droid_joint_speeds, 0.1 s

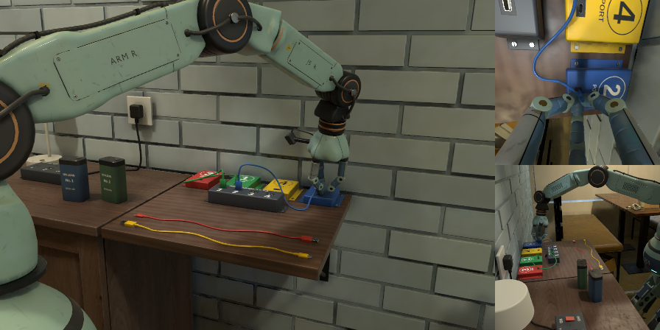R joints 35 56 51 18 60 -7, 571 -364 839, 18 9 -98, 81 -59 10, 0, tips 0 -4 144, 4 8 145, -3 2 143. Torso joints 229. Base. Camera -417 -411 1159, 94 22 -26, 23 -97 1

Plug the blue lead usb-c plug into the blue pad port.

[0.00, 0.02, -0.03, 0.00, 0.01, 0.00, 1.00, 0.000, 0.000, 0.000, 0.010, 0.006, 0.007, 0.000, 0.000, 0.000, 0.000, 0.000, 0.000, 0.00]
